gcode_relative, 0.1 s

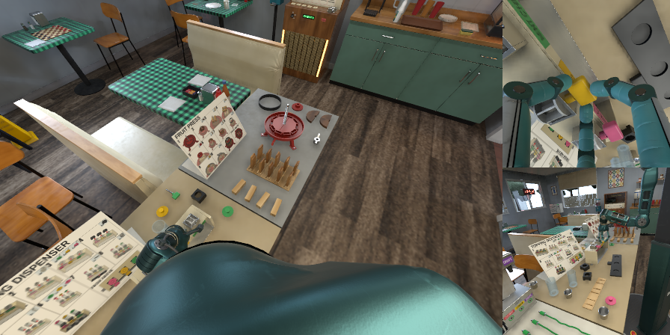R 348 137 150, -3 5 -100, -90 44 5, 31, tips 0 -29 152, 13 7 148, -24 14 152. Base. Head -25 55. Camera 95 -31 923, 52 -24 -82, -42 -91 0

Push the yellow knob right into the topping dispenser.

G91 G1 X0.0 Y0.0 Z0.0 A0.0 B0.0 C0.0 S31.7
M100 (thumb) 0.0 -2.1 0.5
M100 (index) 1.0 0.5 0.4
M100 (middle) -2.2 1.6 0.6
